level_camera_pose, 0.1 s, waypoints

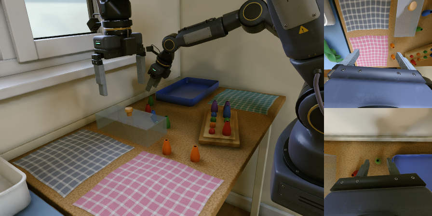R -58 306 1025, -43 87 24, 49 0 87, 51. L -103 161 568, 0 100 0, 68 0 73, 110. Base. Camera 397, -2 37 93, 100 4 0
R485576506457587524549500587051 L474540392500600500568500573110 B500500500

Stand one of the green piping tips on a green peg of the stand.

R483591507458588523547500588048
